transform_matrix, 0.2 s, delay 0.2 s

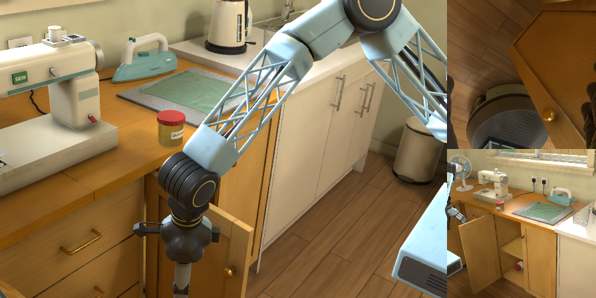R 530 479 777, 13 -19 -97, 55 -80 23, 152, tips 0 -92 176, 30 90 178, 0 90 178, -30 91 178. Camera 44 1098 1499, 49 -73 -47, -80 -59 8
matrix: 0.822 0.555 0.130 0.530 0.570 -0.800 -0.188 0.479 -0.001 0.228 -0.974 0.777; gripper: 0.152; thumb: 0.000 -0.092 0.176; index: 0.030 0.090 0.178; middle: 0.000 0.090 0.178; ring: -0.030 0.091 0.178

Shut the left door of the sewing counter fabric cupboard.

matrix: 0.822 0.555 0.132 0.530 0.570 -0.801 -0.184 0.472 0.003 0.227 -0.974 0.763; thumb: 0.000 -0.093 0.176; index: 0.030 0.091 0.178
